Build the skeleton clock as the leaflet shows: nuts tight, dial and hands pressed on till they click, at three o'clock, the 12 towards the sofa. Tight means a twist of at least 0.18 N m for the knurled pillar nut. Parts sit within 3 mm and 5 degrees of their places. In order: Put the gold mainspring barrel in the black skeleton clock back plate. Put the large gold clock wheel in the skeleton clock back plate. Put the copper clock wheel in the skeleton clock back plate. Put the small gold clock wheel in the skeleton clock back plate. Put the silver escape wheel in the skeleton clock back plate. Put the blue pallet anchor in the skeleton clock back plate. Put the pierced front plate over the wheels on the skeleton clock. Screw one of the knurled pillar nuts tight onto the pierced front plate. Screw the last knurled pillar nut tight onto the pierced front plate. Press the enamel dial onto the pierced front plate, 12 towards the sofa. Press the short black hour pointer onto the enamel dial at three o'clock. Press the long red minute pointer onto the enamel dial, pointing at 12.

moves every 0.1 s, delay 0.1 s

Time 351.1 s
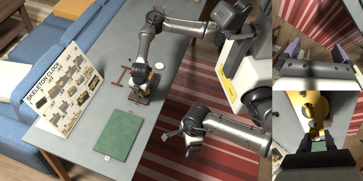C552 R504766456500600500593500462036e526709536 L547717356500600500487500599094e614651313

R491500497
R482500468
R484500461
R494499475
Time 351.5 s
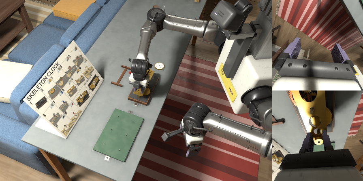C552 R501767452501600500593499463029e523710528 L548717356501600500487500599094e614651313

R508499503
R518500531
R516501538
R506501525
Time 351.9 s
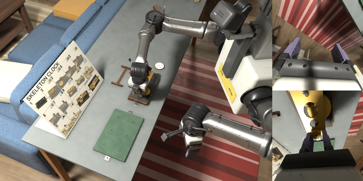C552 R503766456499600500593501462029e526709536 L547717356500600500487500599094e614651313

R492501497
R482500469e487499467
R484500461e487498461
R494499475
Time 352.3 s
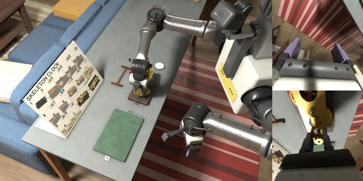C552 R501767452501600500593499463029e523709528 L548717356501600500487500599094e614651313

R508499503
R518500531
R516500538
R506500525
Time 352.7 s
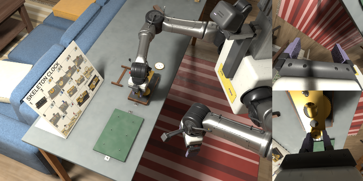C552 R503766456500600500593500462029e526709536 L547717356500600500487500599094e614651313

R492500497
R481500469
R484500461
R494499475
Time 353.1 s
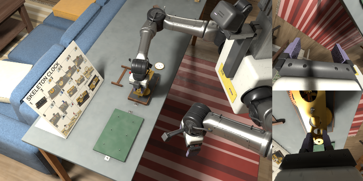C552 R500767450501600500593499463028e523709528 L548717356501600500487500599094e614651313

R508499503
R518500531
R516501538
R506501525
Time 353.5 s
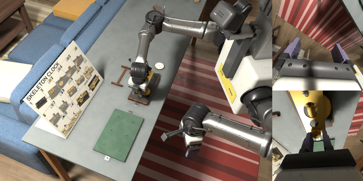C552 R503766456500600500593500462029e526709536 L547717356500600500487500599094e614651313

R492501497
R481500469e487499467
R484500461e487498461
R495499475
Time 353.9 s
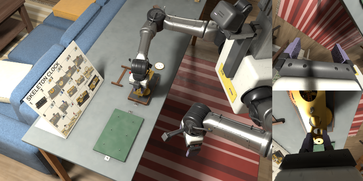C552 R501767452501600500593499463029e523709528 L548717356501600500487500599094e614651313

R508499503
R518500531
R516500538
R506500525
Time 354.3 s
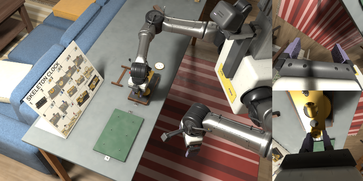C552 R503766456500600500593500462029e526709536 L547717356500600500487500599094e614651313

R492500497
R481500469
R484500461
R494499475
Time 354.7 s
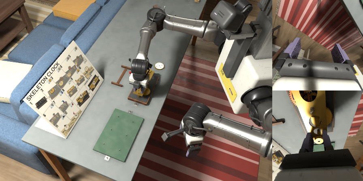C552 R501767452501600500593499463029e523709528 L548717356501600500487500599094e614651313

R508499503
R518500531
R515501532
R503502508
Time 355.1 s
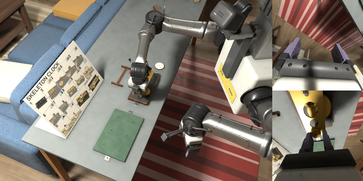C552 R503766456500600500593500462029e525709535 L547717356500600500487500599094e614651313

R494503489
R495501488
R498500497
hold
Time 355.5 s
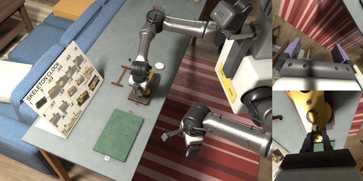C552 R502767454500600500593500462027e524710532 L547717356500600500487500599094e614651313

hold
hold
R500500500500500500473
hold
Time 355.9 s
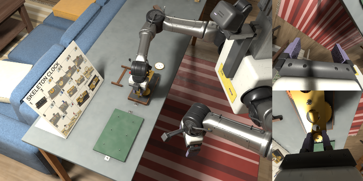C552 R502767454500600500593500462027e524710532 L547717356500600500487500599094e614651313

hold
hold
hold
hold
R500500500500502500500
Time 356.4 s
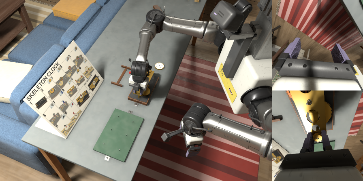C552 R502767454500600500593500462025e524710532 L547717356500600500487500599094e614651313

R500500500500515500500e499498499
R500500500500529500500
R500500500500536500500
R500500500500533500500
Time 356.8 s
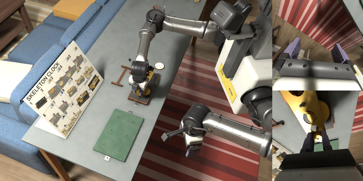C552 R502767454500600500579500439025e524709532 L547717356500600500487500599094e614651313

R500500500500520500500
R500500500500508500500
hold
hold
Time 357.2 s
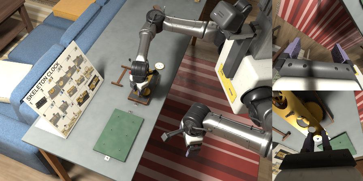C552 R502767454500600500562500422025e524710532 L547717356500600500487500599094e614651313

R500500500500518500500
R500500500500532500500e499498499
R500500500500526500500
hold
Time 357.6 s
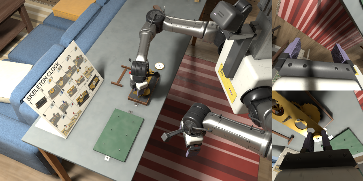C552 R502767454500600500538500408026e524709532 L547717356500600500487500599094e614651313

R499500500500502500500
hold
R499500500500503500500
R499500500500517500500
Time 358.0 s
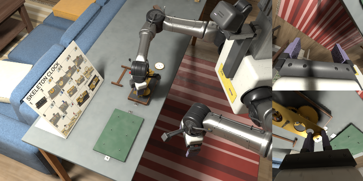C552 R502767454500600500534500406025e524709532 L547717356500600500487500599094e614651313

R500500500500531500500
R500500500500524500500
R500500500500510500500
R500500500
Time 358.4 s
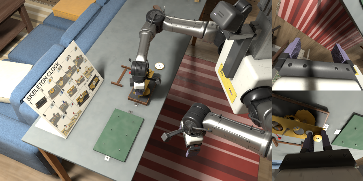C552 R502767454500600500505500400025e524710532 L547717356500600500487500599094e614651313

hold
R500500500500500500515
hold
hold
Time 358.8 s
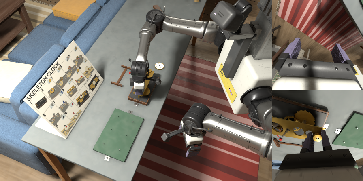C552 R502767454500600500504500400031e524710532 L547717356500600500487500599094e614651313

hold
hold
hold
R500498500
R501490501
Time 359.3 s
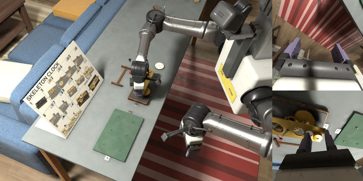C552 R502767454500600500504500400040e524710532 L547717356500600500487500599094e614651313

R502480504
R509474518500502500500
R517475535500503500500
R526487550500503500500e524489549
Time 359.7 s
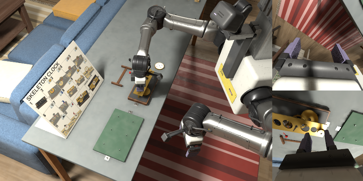C552 R505757461500600500502500400040e527705540 L547717356500600500487500599094e614651313

R530499558500504499500
R532506561500504499500
R532507561501504500500
R533508561501504500500
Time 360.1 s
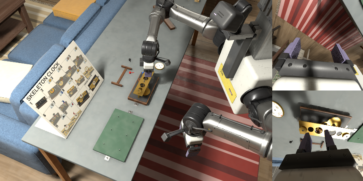C552 R518758486500600500496500400040e543705564 L547717356500600500487500599094e614652313

R532509561500504499500
R531514560500504499500
R529522556500504500500
R523534542500503500500
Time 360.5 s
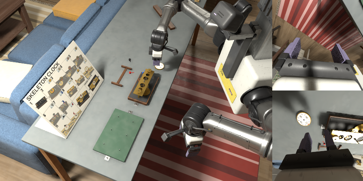C552 R531764511500600499490499400040e567709584 L547717356500600500487500599094e614652313

R515541528501503500500
R507536514e510507504
R502526505e500502500
R500513501e497501498
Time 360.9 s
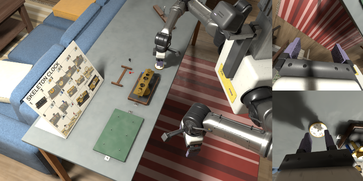C552 R535779519500600500488500401040e574712588 L547717356500600500487500599094e614651313

hold
R500500500
hold
R500500500500501500533
R500501500
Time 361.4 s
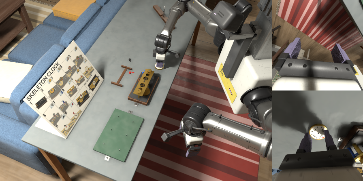C552 R535779519500600500487500401040e574713587 L547717356500600500487500599094e614651313

R500503499
R499504499
R499504499
R500503500499500499500
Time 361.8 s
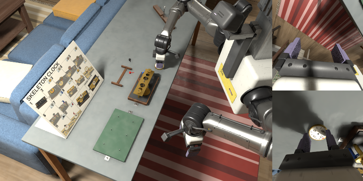C552 R535781518500600500487500401056e573713587 L547717356500600500487500599094e614651313

R500503500
R500503499
R500504499
R500507499
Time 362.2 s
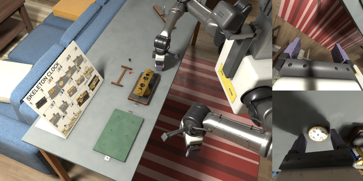C552 R535782518501600499487499401073e573714587 L547717356500600500487500599094e614651313

R500509500
R500506500
hold
hold
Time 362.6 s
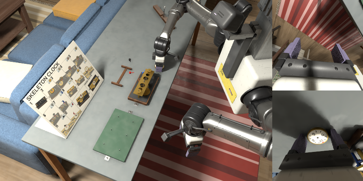C552 R535785518501600499487500401073e572714587 L547717356500600500487500599094e614651313

R500500500500500500478
hold
hold
hold
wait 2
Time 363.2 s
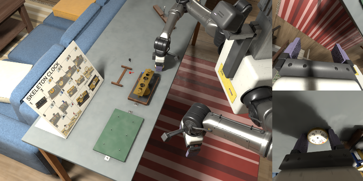C552 R535785518501600499487500401058e572714587 L547717356500600500487500599094e614651313

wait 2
R500499500500500500491
R500497500
R500493500
R500488500
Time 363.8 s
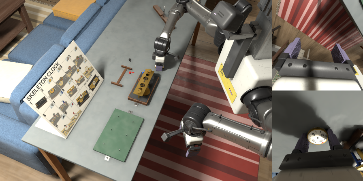C552 R535784518501600499487500401057e573714587 L547717356500600500487500599094e614651313

R500485500
R500486500
R500489500
R500494500
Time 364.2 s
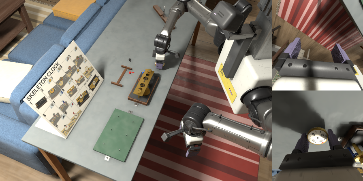C552 R535778518500600499487499401057e574713587 L547717356500600500487500599094e614651313

hold
R500499500
hold
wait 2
R499490499500501500500
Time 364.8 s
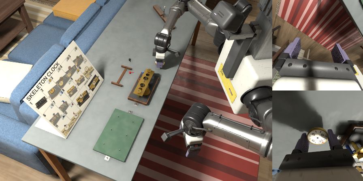C552 R535777518501600499487500401057e574712588 L547717356500600500487500599094e614651313

R497480495500504500500
R490470484500511500500
R484467471500518500500
R475471457500523500500e453488472
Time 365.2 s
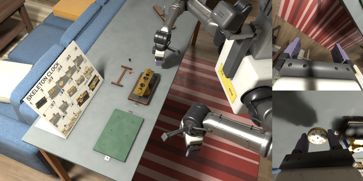C552 R532768514500600499476499403057e568710584 L547717356500600500487500599094e614651313

R470480448500526500500e443488461
R468487443500527500500e442490453
R468491443500526500500
R471493448500524500500
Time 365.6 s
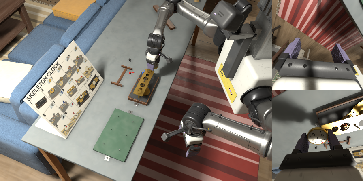C552 R520760492500600500442500418057e544706566 L547717356501600500487500599094e614652313

R474495454499521500500
R480499466499516501500
R488502479500510501500
R495503491500505500500
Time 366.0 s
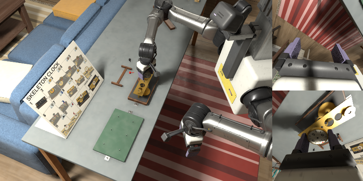C552 R510758474500600499422500437057e534705552 L547717356500600500487500599094e614652313

hold
R499500500
hold
R500500500
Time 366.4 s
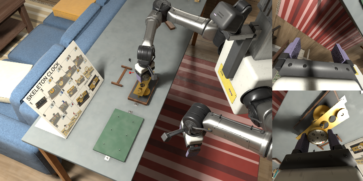C552 R510759473500600499421500439057e533706551 L547717356500600500487500599094e614652313

R500502501
R500505501
R500507501
R500508500
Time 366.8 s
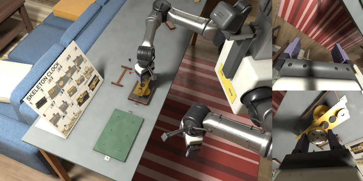C552 R510761473500600499421500439057e533707551 L547717356500600500487500599094e614652313

R500508500
R500509500
R500510500
R500511500
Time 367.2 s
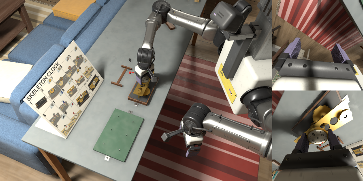C552 R510765473500600499421500439057e533709551 L547717356500600500487500599094e614652313

R500510500
R500509500
R500506500
hold
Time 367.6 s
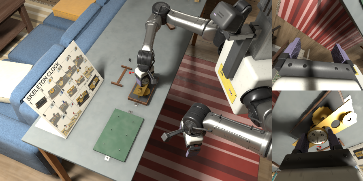C552 R510767473500600499421500439057e533710551 L547717356500600500487500599094e614652313

hold
R500501500
R500500500
R500499500
hold
hold
R500500500
R500501500
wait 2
R500501500500500501515
hold
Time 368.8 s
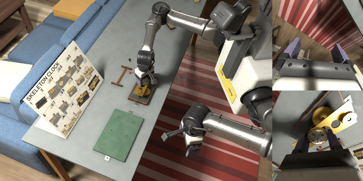C552 R510767473500600499421500439057e533710551 L547717356500600500487500599094e614652313

hold
R500501500
hold
hold
R500495501
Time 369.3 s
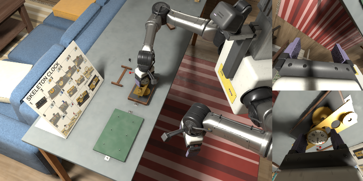C552 R510768473500600499421499439072e533710551 L547717356500600500487500599094e614652313

R500486501
R496480511500501500500e506486509
R489480527500505500500
R484489544500509500500
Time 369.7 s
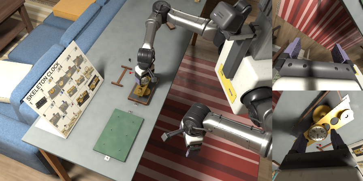C552 R508762476500600499420499440072e536706555 L547717356500600500487500599094e614652313

R481502554500511499500
R480513558500511500500
R479517559500511500500
R479518559500511500500e523505523
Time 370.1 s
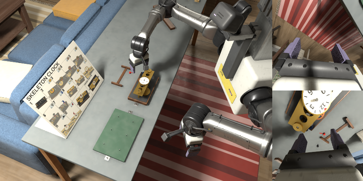C552 R500763499500600499412499453072e546709568 L547717356500600500487500599094e614652313

R478518559501512500500e521502519
R480520555501511500500
R483524547501510500500
R488523534500507501500
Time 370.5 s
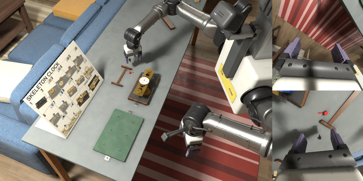C552 R492772522500600499405500468072e553711575 L547717356500600500487500599094e614651313

R493520519500505501500
R497514507
R499507502
R500502500
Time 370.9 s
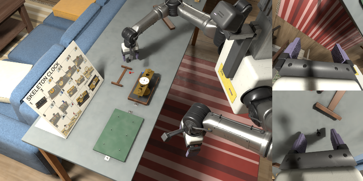C552 R489779530500600499404500474072e554713575 L547717356500600500487500599094e614651313

hold
hold
R500506499501498500460
R499511499501497499460
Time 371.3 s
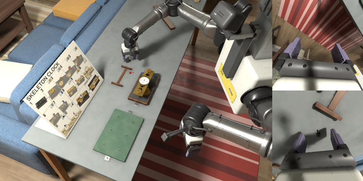C552 R489781530500600500404500472072e554714575 L547717356500600500487500599094e614651313

R500513499501498499460
R500511499500499500500
R500507500500500500460
R500503501500500500467
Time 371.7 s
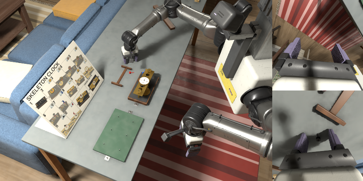C552 R489785529500600501404501471053e553715574 L547717356500600500487500599094e614651313

hold
hold
hold
hold
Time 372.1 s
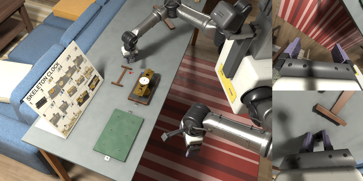C552 R489785529500600501404500471029e553716574 L547717356500600500487500599094e614651313

hold
R500499500500500500480
hold
hold
hold
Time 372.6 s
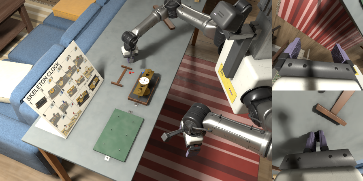C552 R489784529500600501404500471014e553715574 L547717356500600500487500599094e614651313

R500499500
R500496500500500500494
R500490500
R500486500
R500485500
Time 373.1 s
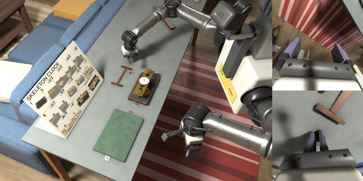C552 R489782529500600501404500471013e554714575 L547717356500600500487500599094e614651313

R500487499
R500491499
R500496500
hold
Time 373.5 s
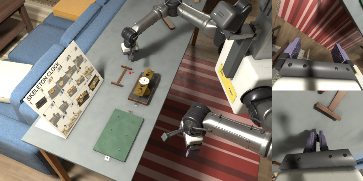C552 R489777529500600501404500471013e554713575 L547717356500600500487500599094e614651313

hold
R503497492500490500500
R506493484500479500500
R509490477500470500500e496494497
